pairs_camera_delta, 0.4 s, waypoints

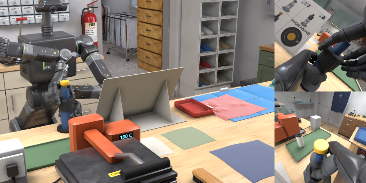R -327 36 1693, 41 91 -2, -59 25 -77, 77, tips 15 1 124, 22 92 126, 4 93 126, -13 93 121, -28 95 107. L -327 110 1711, -31 55 -77, -95 -9 31, 46, tips 16 -18 124, 22 -77 125, 5 -80 125, -12 -81 122, -26 -76 109. Base. Camera 1539, 0 -95 -31

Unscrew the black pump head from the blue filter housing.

R: position x=+1 y=+2 z=-1 rotation rx=+0.1 ry=-0.2 rz=+0.2 grip=-20 thumb thumb_x=+0 thumb_y=+12 thumb_z=+0 index index_x=+0 index_y=-11 index_z=+0 middle middle_x=+0 middle_y=-12 middle_z=+0 ring ring_x=+0 ring_y=-12 ring_z=+0 little little_x=+0 little_y=-10 little_z=+2 | L: position x=-1 y=+4 z=+1 rotation rx=+0.4 ry=-0.1 rz=+0.2 grip=-15 thumb thumb_x=-2 thumb_y=-37 thumb_z=-12 index index_x=-2 index_y=+20 index_z=-4 middle middle_x=-1 middle_y=+12 middle_z=-2 ring ring_x=-1 ring_y=+5 ring_z=-1 little little_x=-1 little_y=+2 little_z=+0 | base forward=+0 left=+0 turn_left=+0.0
